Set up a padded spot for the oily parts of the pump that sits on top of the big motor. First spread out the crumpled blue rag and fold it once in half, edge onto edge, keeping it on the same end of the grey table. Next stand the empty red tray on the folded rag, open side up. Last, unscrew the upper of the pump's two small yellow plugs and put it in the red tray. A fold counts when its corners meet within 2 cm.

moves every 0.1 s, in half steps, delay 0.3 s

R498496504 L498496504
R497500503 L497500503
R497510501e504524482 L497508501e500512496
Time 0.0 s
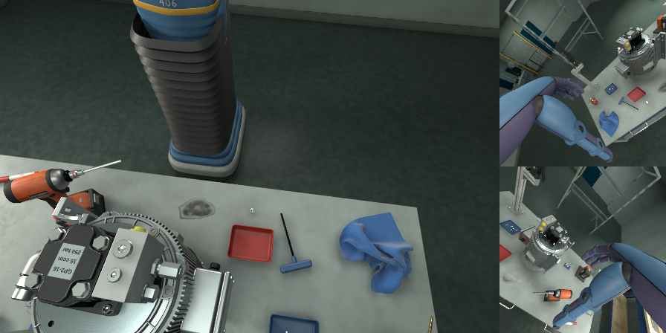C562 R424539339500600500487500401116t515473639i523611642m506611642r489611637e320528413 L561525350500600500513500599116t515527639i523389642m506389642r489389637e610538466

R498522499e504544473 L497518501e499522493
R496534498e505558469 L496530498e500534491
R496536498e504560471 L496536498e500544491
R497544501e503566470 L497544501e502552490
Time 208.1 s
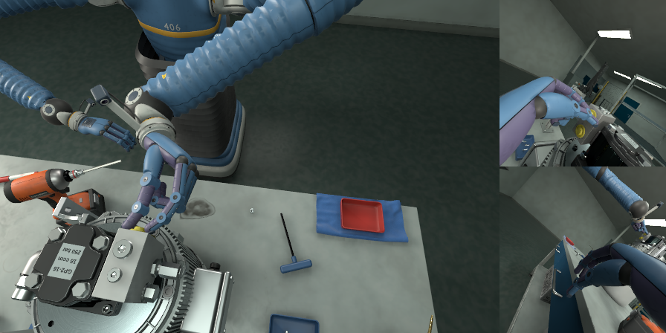C562 R400701374558579480574439474030t515519644i523564642m506564642r490565637e256631449 L469592274478501403406526522007t517475644i515441642m506465581r491468571e560559383

Li499500500
Lt498505498
Lt498501499i499502500
L503498503i500505500
hold
L503498503t499500499i501506500m500501500
Li500506500
Lt498501500i500506500m500501499
L502498501t499492500i501509496m500501498r500500499
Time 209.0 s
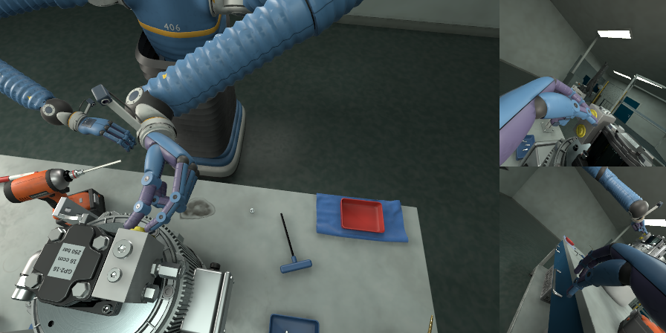C562 R401701373558579480574439474030t515519644i523564642m506564642r490565637e256631449 L469592274478501403406526522004t516473644i515442643m506465581r491468571e560559383

Lt500481499i503518491m501500496r500500496
Lt501470496i504526486m501500496
Lm500500496r500500496
Lt501471496i504527486m500500496r500499496
Lm500500496
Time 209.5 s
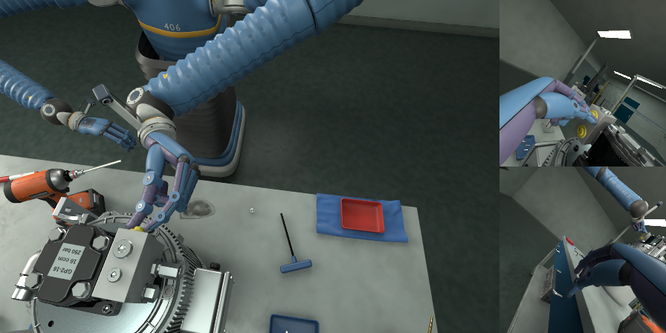C562 R401701373558579480574439474030t515519644i523564642m506564642r489565637e256631449 L470592274478501402406526522001t516471644i515445643m506465580r491468569e560559383

Lm500500496r500499497
Lr500499497
L500500500
L501500498501500503500m500500496r500499497
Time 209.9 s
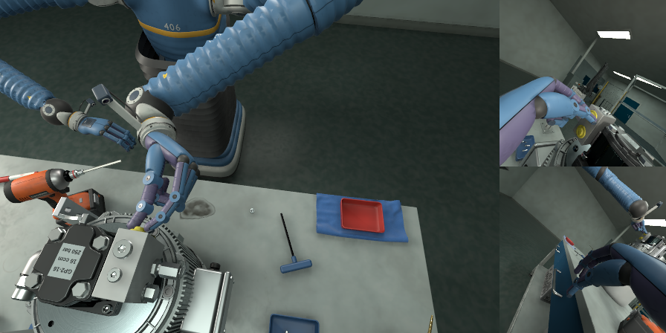C562 R400701374558579480574439474030t515519644i523564642m506564642r489565637e256631449 L470592274478501403406526522000t516469644i514445643m506464578r491467564e560559383

L501500498503500512500
L501500498505500522500r500499498
L501502498505500531500r500498498
L501502498507502536500
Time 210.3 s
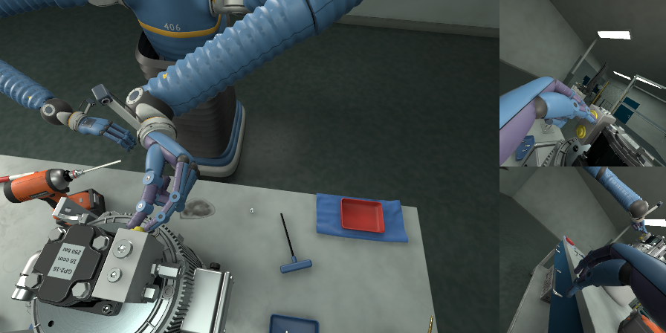C562 R401701374558579480574439474030t515519644i523564642m506564642r489565637e256631449 L470592274478501402406526522000t516469644i514445643m506464577r491466560e560559383

L501504498507502538500
L500504500507502538500
L498504499508500539500
L498502499508500539500
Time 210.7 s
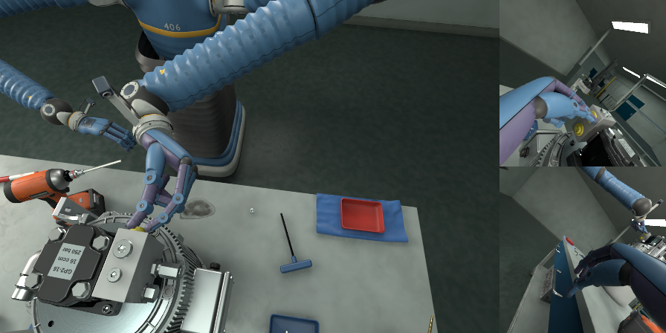C562 R400700374558579480574439474030t515519644i523564642m506564642r489565637e256631449 L470592274478500402403509522000t516469644i514445643m506464577r491464558e563563382

L498502499508502539500
L498502499507502538500
L498500499507502538500
L498500499507502538500e510524493
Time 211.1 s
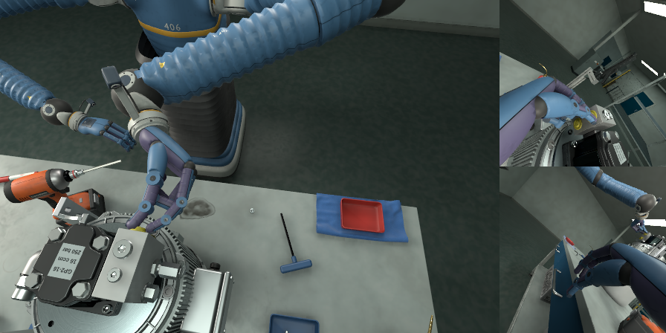C562 R401701373558579480574439474030t515519644i523564642m506564642r489565637e256631449 L470592274479498402405478521000t516469644i514445643m506464577r491464557e565569380

L498500499508502541500
L496500498508502541500
L496500498505502528500
hold
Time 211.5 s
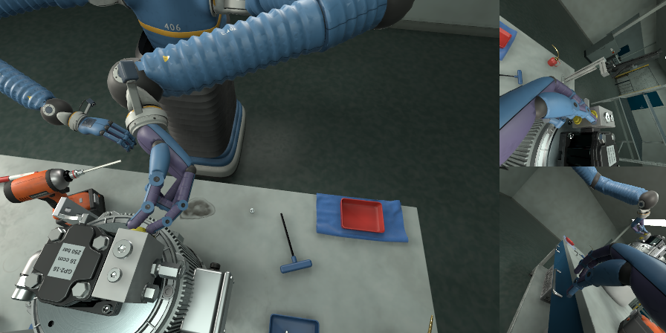C562 R401701373558579480574439474030t515519644i523564642m506564642r490565637e256631449 L470592274479497402413456520000t516469644i514445643m506464577r491464557e569573379

hold
L498498499504500520500
L501498498507502538500t500475497i505524489m500500496
L501498498510502555500t499478498i504522490e522534499
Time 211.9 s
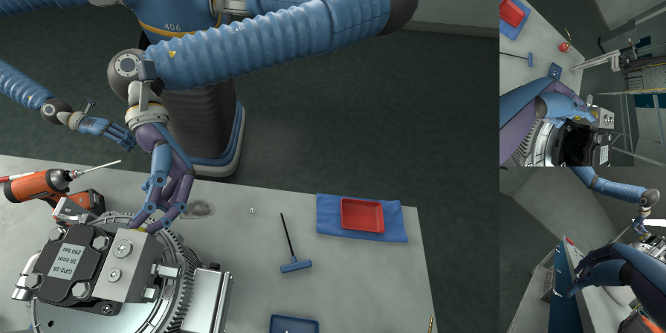C562 R401700374558579480574439474030t515519644i523564642m506564642r489565637e256631449 L470592274479496402426436519000t517469644i514445643m506464576r491464557e571577379

L501498498511502567500t499479498i502521491
L501498498513500583500t500481498i501520491m501500496
L498500499515500597500t500482498i504519491e540568503
L498500499517502607500i503518492
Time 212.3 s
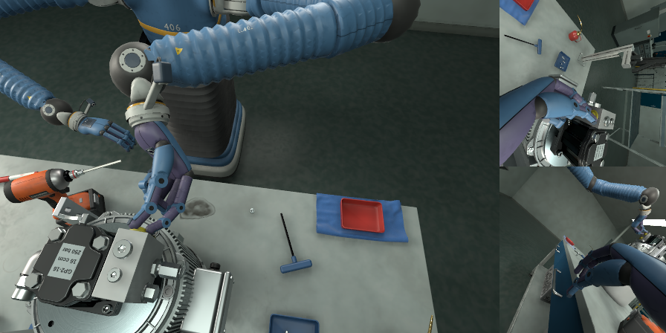C562 R400701374558579480574439474030t515519644i523564642m506564642r490565637e256631449 L470593274480495402443419515000t516469644i517445643m506464575r491464557e574581379

L498498499517502611500t499482499m500500496e551580514
L498498499519502612500i501517493
L498498499518502614500i502516493e544580518
L498496499518502614500m500500496
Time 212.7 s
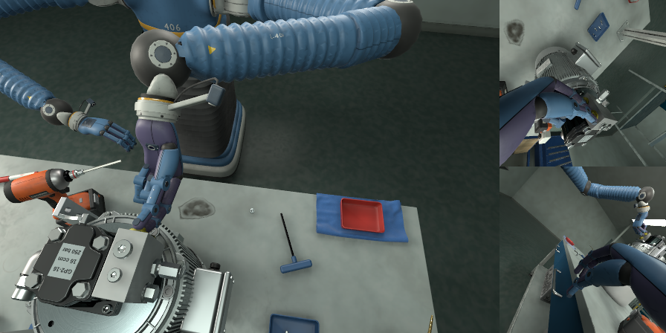C562 R401700373558579480574439474030t515519644i523564642m506564642r489565637e256631449 L470593274485494401506400505000t517470644i516445642m507464574r491464557e582594380

L498496499517502611500t499482499
L498496499514502599500
L498496499513502587500
L498496499511502578500e501590498
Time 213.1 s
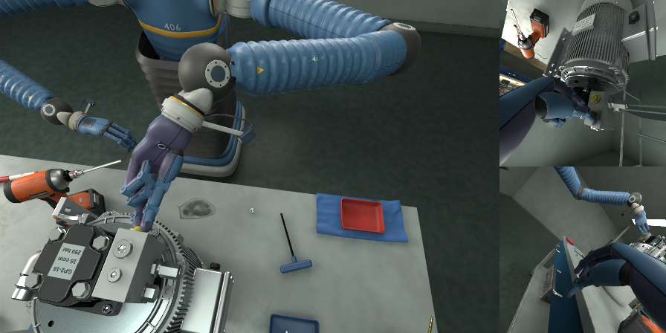C562 R401700374558579480574439474030t515519644i523564642m506564642r490565637e256631449 L469593274489497401577437494001t516470644i515446642m506464573r491464557e592610384

L498496499509502570500
L498496499508502563500e481602489
L498496499507500561500e473602487
L498496499508500563500e463612485
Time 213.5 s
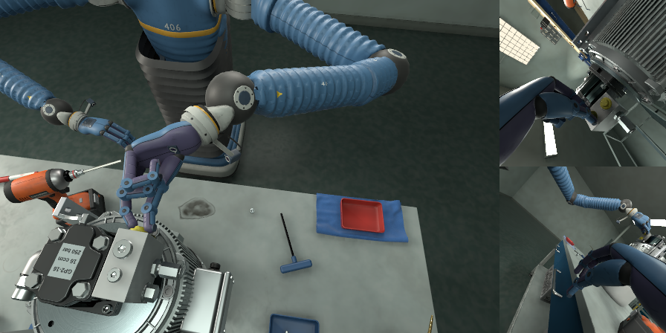C562 R401700373558579480574439474030t515519644i523564642m506564642r490565637e256631449 L469593274490501400599498490001t516470644i515446642m506464572r491464557e595628386

L498496499508500568500e445632481
L498496499509500570500e425648481
L497494501512500578500e404656480
L498494499515498593500t500483499i503514495m501500496e370668480
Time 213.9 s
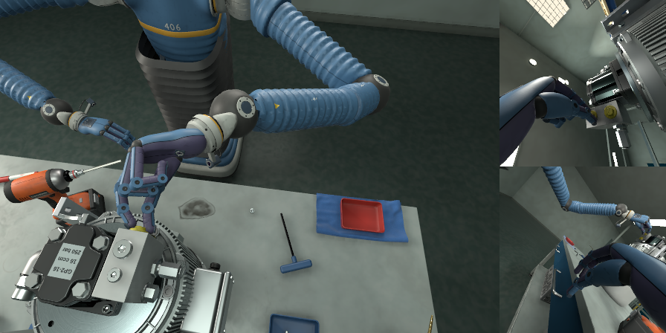C562 R401700373558579480574439474030t515519644i523564642m506564642r490565637e256631449 L469593274489503401590542491001t515471644i515446642m506464572r491464557e590649384

L498496499517498607500e343668483
L501496498516498613500t500484499i502512495e335644486
L503496499517498611500t501484499r500501501e350602486
L503496497516496604500i500509496e379560482
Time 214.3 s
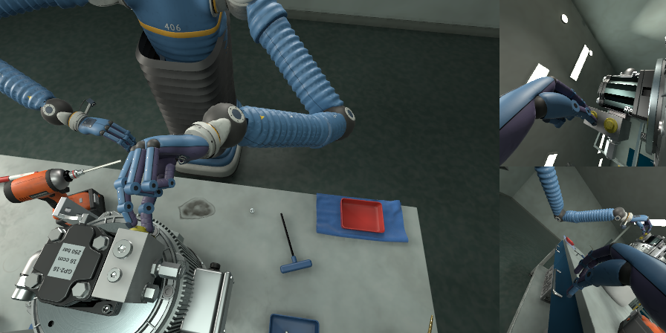C562 R401701374558579480574439473030t515519644i523564642m506564642r489565637e256631449 L469592274486506401553585498001t515471644i515447642m506464572r491464557e573678380

L503496497514496599500t502484499i501511495e376546483
L503496499513496587500
L503498499512498574500e356544493
L503498499509498548500
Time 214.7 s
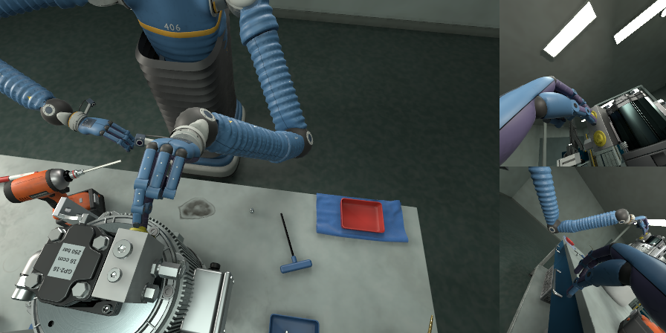C562 R400700373558579480574439474030t515519644i523564642m506564642r490565637e256631449 L469592274481507402477597511000t515470644i516450641m506464572r491465558e546699377

hold
hold
L504498502t501486499
L503498503t500494500i500504499m500500498
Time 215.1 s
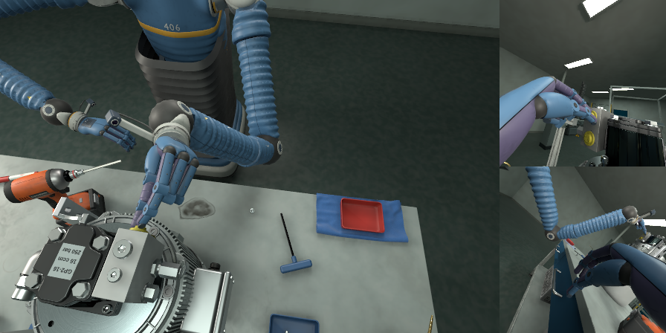C562 R400701373558579480574438474030t515519644i523564642m506564642r490565637e256631449 L469592275479504402433572518000t515470644i516450641m506464571r491465558e521707375

L503498508t500501500i500499500m500500499
L503498512498500495500m500500499
L502496510493500464500t499502500i500499500m500500499e577486505
L502496505487500428500t499503500i500497500m500501501r500501502e639462509
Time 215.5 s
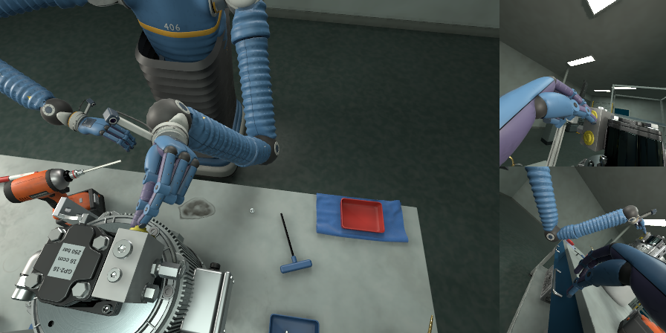C562 R400701373558579480574439473030t515519644i523564642m506564642r490565637e256631449 L469592275479505402431571518000t516469644i516449641m506464571r491465558e519707375

L505496503483500402500t498507500i499493501m500502504r500502506e633468517
L503498503482502391500i499493501m501502505r500503508e606474522
L498500504482502386500i499495501m501501504r500502508e612456519
L498494504480502385500t499502500r500501506e638412515
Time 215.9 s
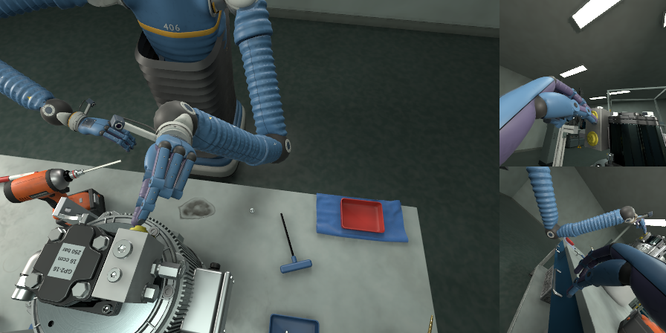C562 R400701373558579480574438474030t515519644i523564642m506564642r490565637e256631449 L469592276481505402452587514000t516471644i516448641m506464572r491465559e534704376

L500494504480504390500m500500503e653374513
L503496503482504395500t499501499i500499500m500500504e650344514
L505500503485502403500e631336516
L505498503487502413500t499501499m500499504e604338517
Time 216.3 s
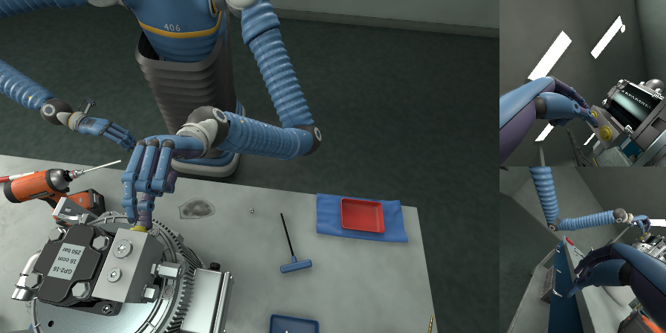C562 R400701373558579480574439474030t515519644i523564642m506564642r490565637e256631449 L469593276487506401531595502008t517476645i515441642m506467576r491468569e559693380

L504498502489504418500e577352515
L504498502490504427500e555368514
L503496503492502437500
L503496503493502439500m500500503
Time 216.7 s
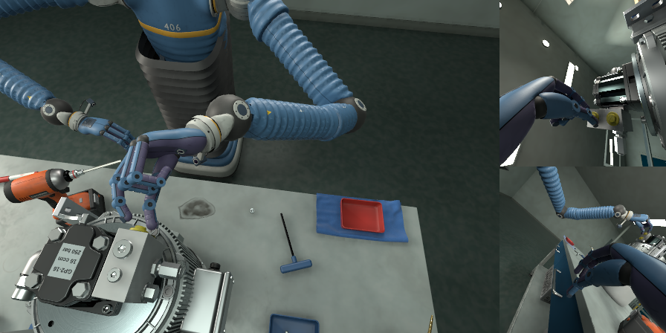C562 R401700373558579480574439474030t515519644i523564642m506564642r490565637e256631449 L469593276490502401585552493007t517475644i515439642m506466578r491468570e585662382

L503496503493502439500
L504498502491500430500
L501498503489500418500
L501496503487500408500
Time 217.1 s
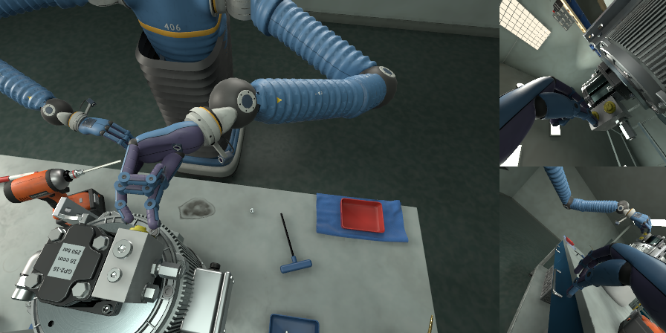C562 R401701373558579480574439474030t515519644i523564642m506564642r490565637e256631449 L469593276490499401599504490007t517475644i515439642m506466580r491468570e594636386

L501496503484500396500
L501496503483500389500
L501494503482498386500t499503498
L501496503482498386500e446420473
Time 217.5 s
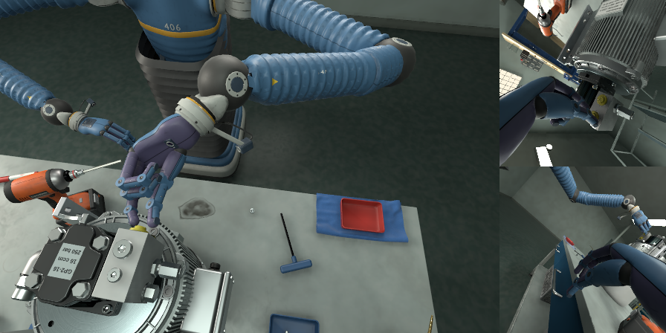C562 R401701373558579480574439474030t515519644i523564642m506564642r490565637e256631449 L470593276489496401585448493007t517475644i515439642m506466581r491468570e594616386

L502494501482498386500
L504492502481496388500
L501494503481496388500e443430480
L499494502479496387500
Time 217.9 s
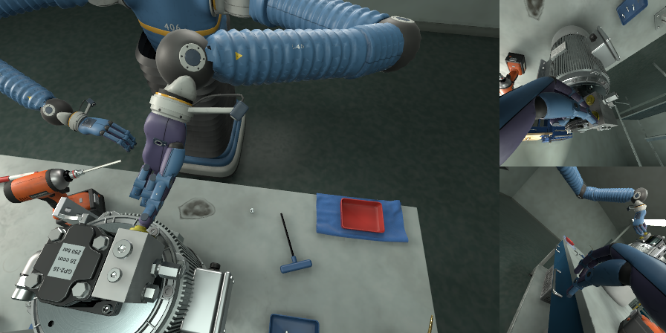C562 R401701373558579480574439474030t515519644i523564642m506564642r490565637e256631449 L470593276483493402519402504005t517472644i515439642m506466581r491468570e586600381

L499492502479498387500e447432491
L499494502479498387500e451432497
L499492502479498387500
L498492504479498391500
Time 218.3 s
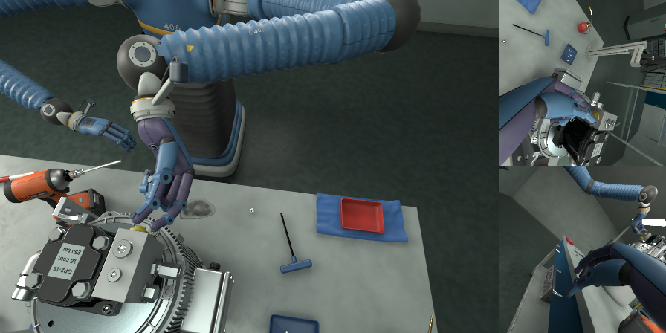C562 R401700373558579480574439474030t515519644i523564642m506564642r489565637e256631449 L470593276479495402441421517004t517472644i515439642m506466581r491468570e576584379

L498496504482498401500e458438509
L500496500487500428500e464446512
L499496497494500466500
L500498496t498506499
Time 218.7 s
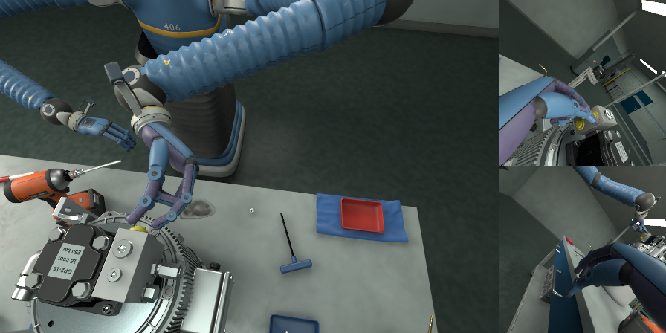C562 R400700373558579480574438474030t515519644i523564642m506564642r490565637e256631449 L470592276477499403404483523004t517472644i515439642m506466581r491468570e567570380

hold
L501498498
L502496501
hold
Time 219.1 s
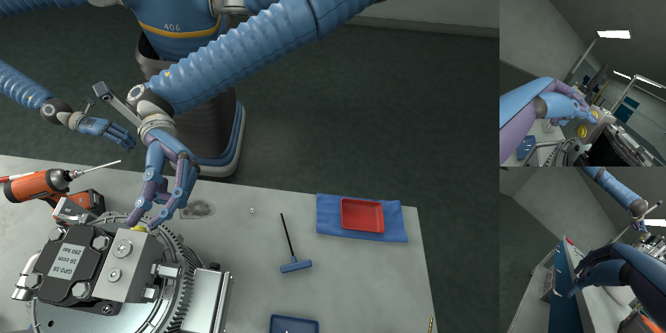C562 R400701374558579480574439474030t515519644i523564642m506564642r490565637e256631449 L470592275478502403406526522005t517472644i515439642m506466581r491468570e563562382

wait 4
L503496503
hold
hold
hold
Lt499497498i500504500
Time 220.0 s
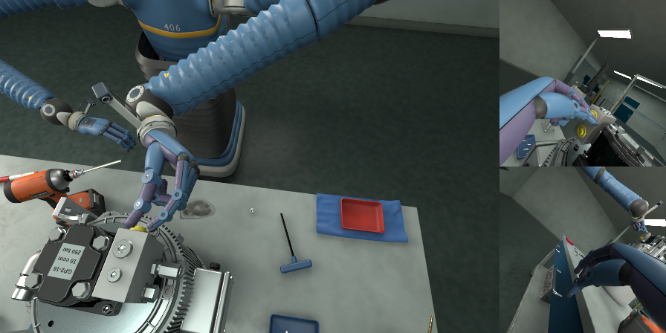C562 R400701373558579480574439474030t515519644i523564642m506564642r489565637e256631449 L469592275478502403406525522006t517473644i515439642m506466581r491468570e563563382

Lt499495498i500505500m500499501
Lt499495498i500505500
Lt498502499i499505500
Li499505500
Lt498503499i500507499
Lt498499499i500502499m500501500
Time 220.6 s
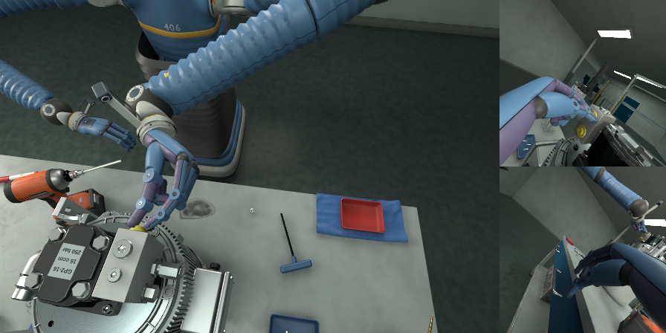C562 R400701373558579480574439474030t515519644i523564642m506564642r490565637e256631449 L469592275477502403406525522000t517467644i516443642m506465582r491468570e563563382

L503498499t499492499i501507497m500501498r500500499
Lt499491499m500500496r500500497
Lr500500496
Lm501500496r500499497
Lt498493500m501500496r500499498
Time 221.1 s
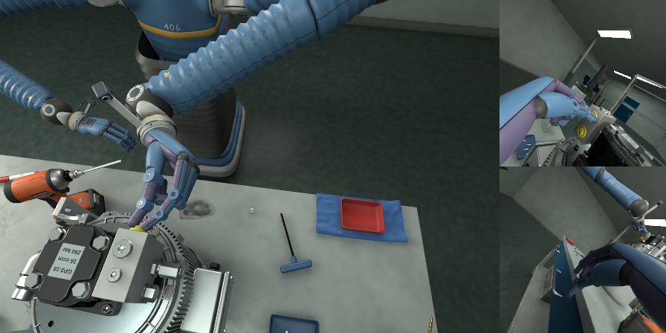C562 R400701373558579480574439474030t515519644i523564642m506564642r490565637e256631449 L469592275478502403406525522000t517468644i515447642m506465581r491468570e563563382

hold
hold
L502498501m500500496r500500499
hold
hold
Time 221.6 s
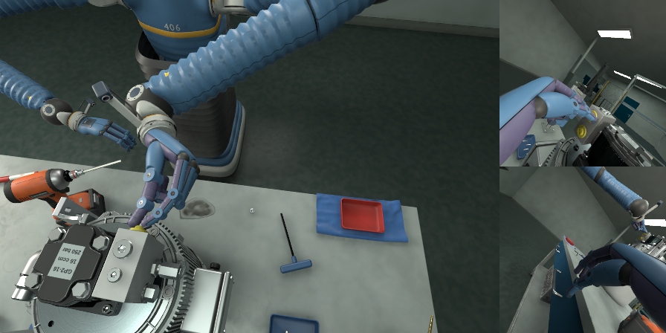C562 R400701374558579480574439474030t515519644i523564642m506564642r490565637e256631449 L469592275478502403406525522000t517467644i515449642m507465578r491467565e563563382

hold
Lt499496500i500503499m500500498
Lt500499500i500501500m500500499
Lt500501500i500499500m500500499
Lm500500499
Lt499501500i500498500m500500499
Lt499502500
Lt500505500i500494500m500500499
Lt498508500i499492500m500500501r500501503
L504496502t497508500i499492501m500501502r500501504
Lt498505500i500498501r500501504
Lt498503499i500502500m500500501r500500503
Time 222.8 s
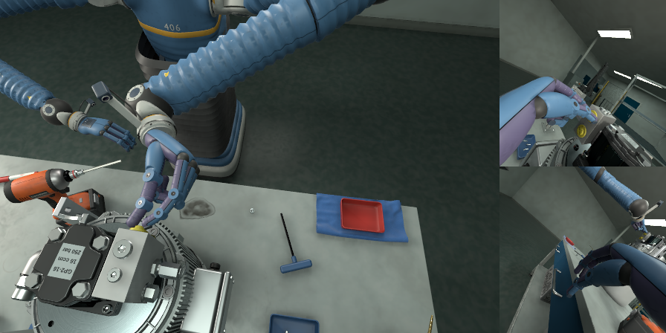C562 R400701373558579480574439474030t515519644i523564642m506564642r490565637e256631449 L469592275478502403406525522000t518469644i516446642m506465578r491467564e563563382

Lt499501499r500500502
Lm500499501
L502502501
L503504499
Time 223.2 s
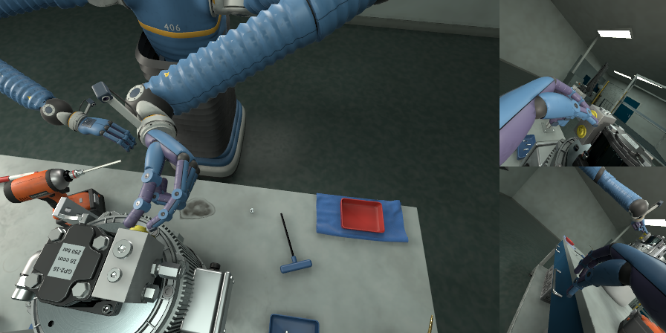C562 R400700373558579480574439474030t515519644i523564642m506564642r490565637e256631449 L469592275478502403406525522006t517474644i515440642m506466580r491468569e563563382

L503502497
hold
Lt498504499
Lt498505499
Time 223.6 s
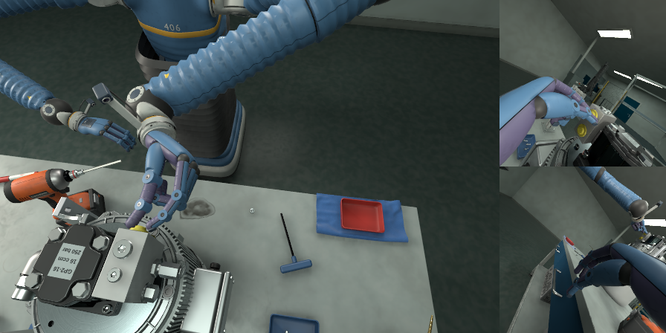C562 R400701373558579480574439474030t515519644i523564642m506564642r490565637e256631449 L469593274478502403406525522004t517472644i515441642m506466581r491468570e563563382

Lt498506499
Lt497506498
Lt498501498m499500501
Lt499496498i500504500
Lt499495498
Lt499501499i500505500
Li500506500m501500500
Lt499498499i500503499
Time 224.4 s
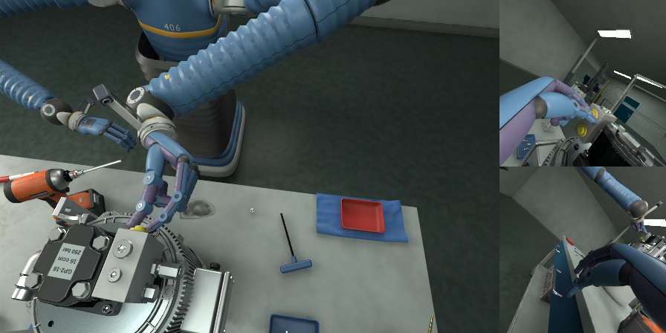C562 R400701373558579480574439474030t515519644i523564642m506564642r490565637e256631449 L469593274478502403406525522001t516470644i515442642m506466581r491468570e563563382

L503496499t499490499i501508497m501500498r500500498
Lt500483498i502513494m500500496r500500496
Lt500480498i502516493
Lm500500496r500499496
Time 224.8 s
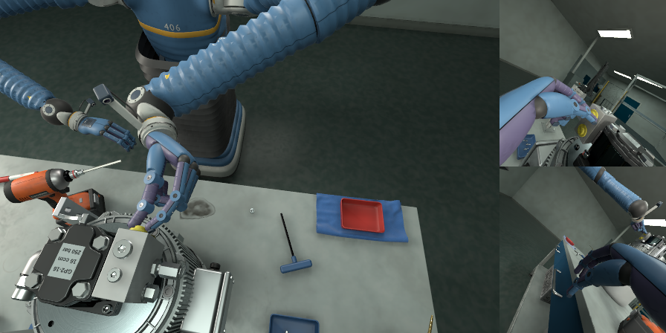C562 R401700374558579480574439474030t515519644i523564642m506564642r489565637e256631449 L470593274478502403406525522000t517469644i515443643m506466581r491468570e563563382

Lt500481498m500500496r500499496
Lt500482498
Lm500500496r500499497
Lr500499497
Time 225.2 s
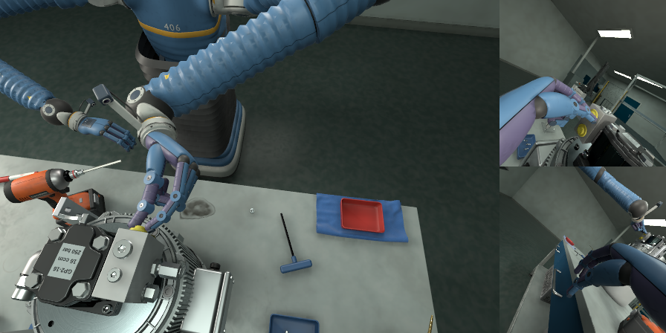C562 R400701373558579480574439474030t515519644i523564642m506564642r490565637e256631449 L469593274478502403406525522000t516468644i515443643m506465579r491468565e563563382

hold
Lm501500496r500499497
hold
hold
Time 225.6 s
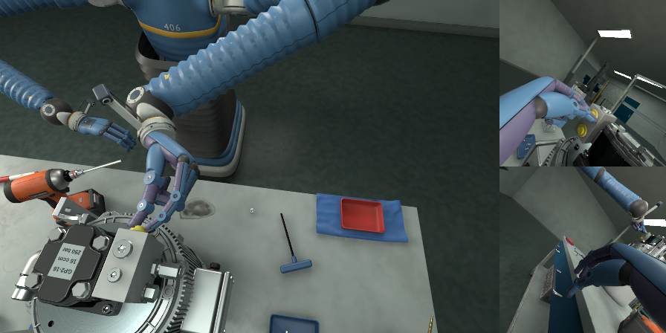C562 R400701373558579480574439474030t515519644i523564642m506564642r490565637e256631449 L469593274478502403406525522000t516468644i515443643m506465577r491466561e563563382

L503498499502500519500m500500496r500499499
L503498499507500538500
L503498499510500555500
L501500498511500567500
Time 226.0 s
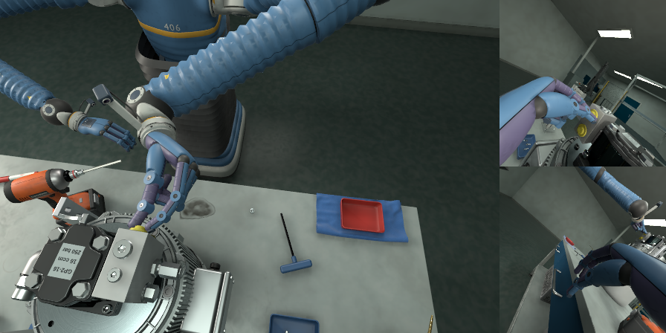C562 R400700373558579480574439474030t515519644i523564642m506564642r490565637e256631449 L469593274478501403405524522000t516468644i515443643m507465577r491465558e563563382

L501500498514500584500
L501500498517502598500e528560487
L501500498519502608500
L498500499519502612500
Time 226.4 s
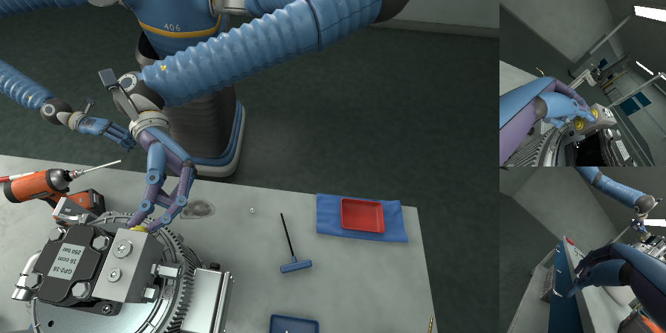C562 R400700374558579480574439474030t515519644i523564642m506564642r490565637e256631449 L469593274478499402404481522000t516468644i515443643m506465576r491465558e566570379

L498500499520502615500e539574496
L498498499520502615500
L498498499520502615500m500500496e547576508
L498498499518502614500
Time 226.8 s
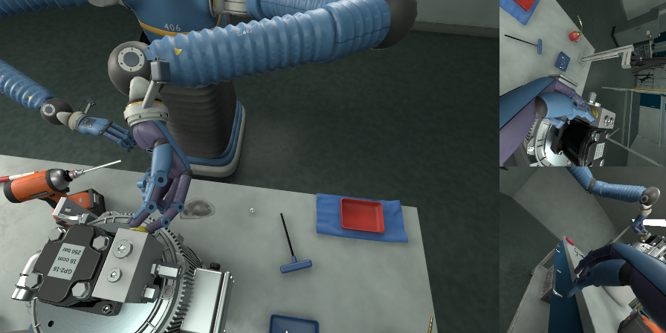C562 R401701374558579480574439474030t515519644i523564642m506564642r490565637e256631449 L469593274481495402447417515000t517468644i515443643m506465575r491465558e573583378

L498496499518502614500e549578518
L498496499518502614500m501500496
L497496501518504614500
L497494501518504614500
